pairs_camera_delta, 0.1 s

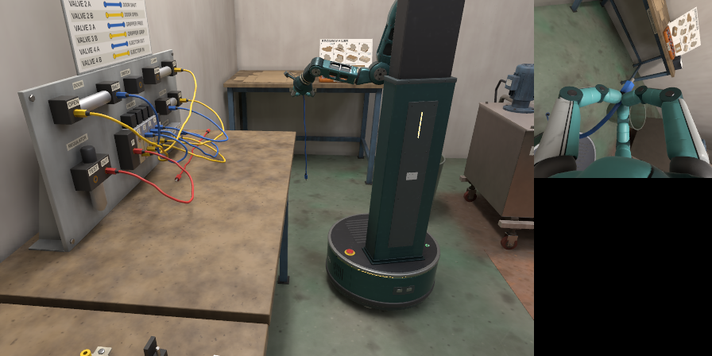R 181 -428 1831, 10 10 99, 88 -47 -5, 3, tips 0 -12 137, 6 3 134, -9 5 137. Base. Camera 1290, -2 -91 -42

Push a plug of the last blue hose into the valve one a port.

position x=+0 y=-19 z=-8 grip=-3 thumb thumb_x=+0 thumb_y=+3 thumb_z=-4 index index_x=-2 index_y=-2 index_z=-1 middle middle_x=+6 middle_y=-4 middle_z=-4
